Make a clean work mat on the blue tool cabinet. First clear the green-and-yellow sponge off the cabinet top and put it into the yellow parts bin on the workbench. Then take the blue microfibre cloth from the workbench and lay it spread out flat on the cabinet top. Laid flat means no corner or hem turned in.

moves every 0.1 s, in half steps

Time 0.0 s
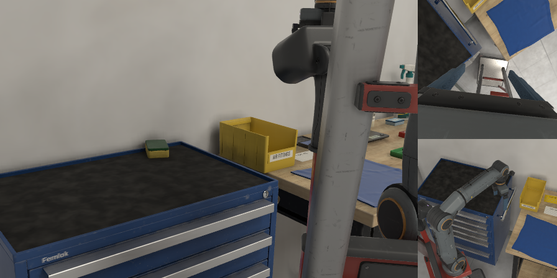C516 R572547544500600500599500487128e597485442

hold
R487504507
R466510519502498500495
R441520531502494500500
R423526540502492502497
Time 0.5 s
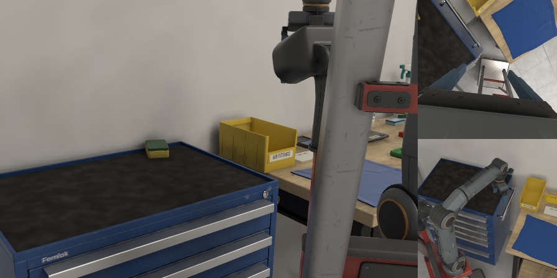C516 R563550549500600501599500490120e596485447

R412530545502492502500
R410530547504492502497
R410530549504492504500
R408530551504492504500
R406528551504492504500
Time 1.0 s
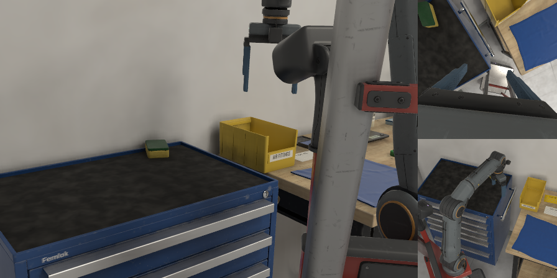C516 R539558561498600503600502497117e587488463

R404528550504492502494
R405530553504492502500
R407530553504492504500
R409530553504492504500
R407532553504492504494
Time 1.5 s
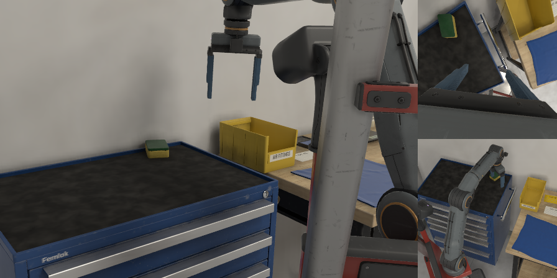C516 R515566575497600505600503505105e574496480

R408532551506492502500
R408530551506492502497
R408530549504492504500
R408534549504492504497
R408538547504492504500
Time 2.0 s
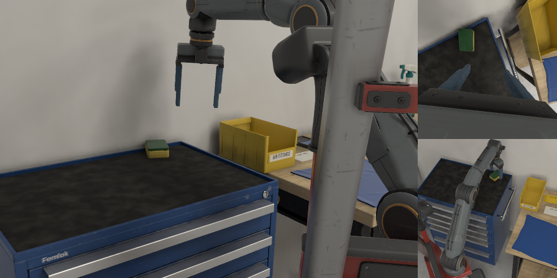C516 R493573586495600507599505511099e558510496

R408542547506492502497
R412548549506492504500
R414554547507492507497
R420558544509490509500
R429558538511490509500
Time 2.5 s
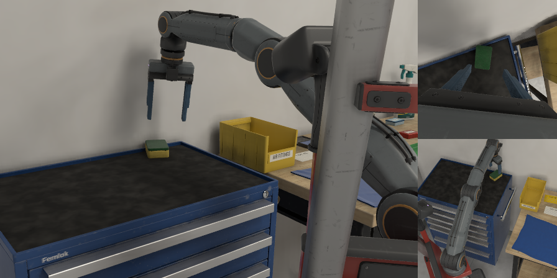C516 R468588599489599512598508520093e542531509

R443552534511494507500
R458544525510496505500
R477526514506496504500
R494512505502498502503
hold
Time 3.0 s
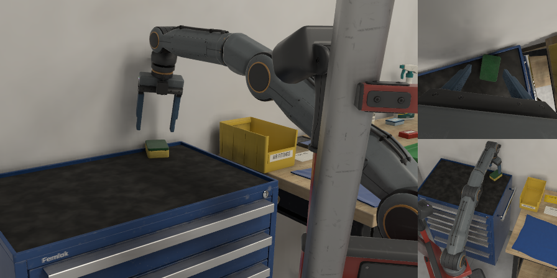C516 R460596603486598517597510524093e538539511

R500498500
hold
R500500500500500502496
hold
hold
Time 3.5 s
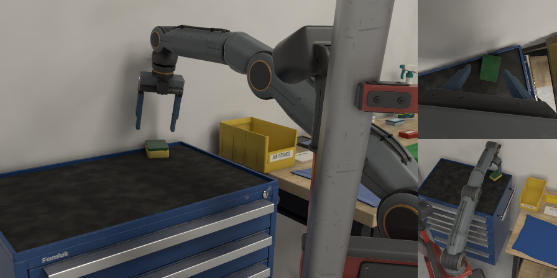C516 R460596603485597517597511524096e538538511

R500500500500500500506
hold
R500504500500500498500
R500524498498500498500
R500548498496500496500
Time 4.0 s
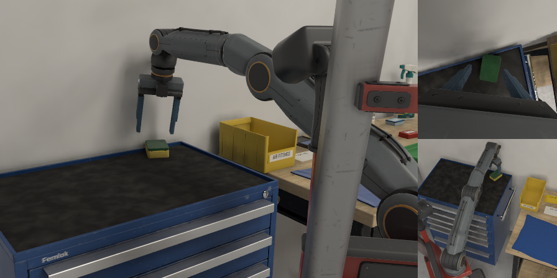C516 R460599603486598516597510524092e538539511

R504564498493500493500
R504568496493500493500
R504560498494500496500
R502542498496500498500
R502526500
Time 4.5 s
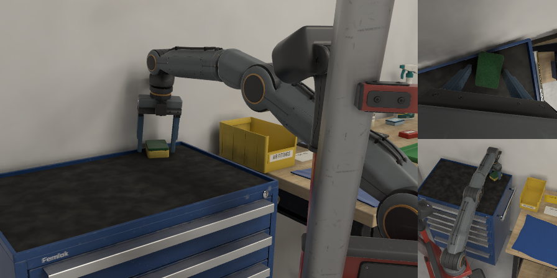C516 R461614603491599511597506523092e536546514

hold
hold
R500498500500500500460
R500498500500500500460
R500500500500500500460
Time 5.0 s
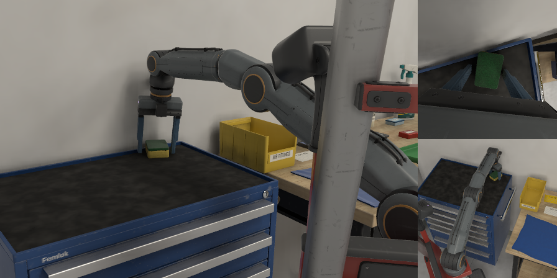C516 R461614603491599511597507523092e536546514

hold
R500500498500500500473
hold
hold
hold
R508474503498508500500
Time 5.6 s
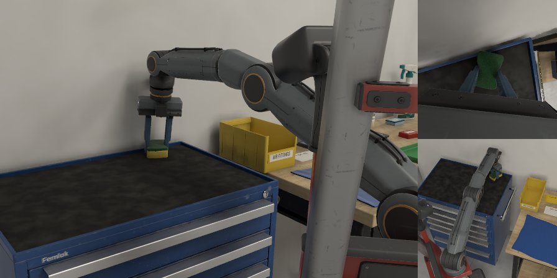C516 R461614602491599511597507523047e536546514

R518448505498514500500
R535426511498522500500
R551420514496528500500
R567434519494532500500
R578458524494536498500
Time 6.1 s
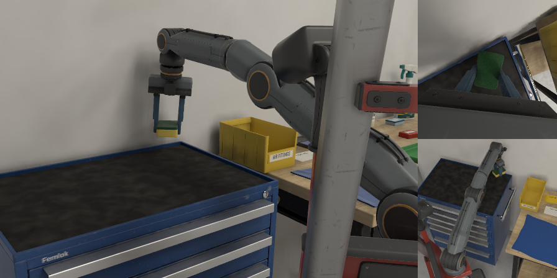C516 R471597606493599510600507502061e540544516

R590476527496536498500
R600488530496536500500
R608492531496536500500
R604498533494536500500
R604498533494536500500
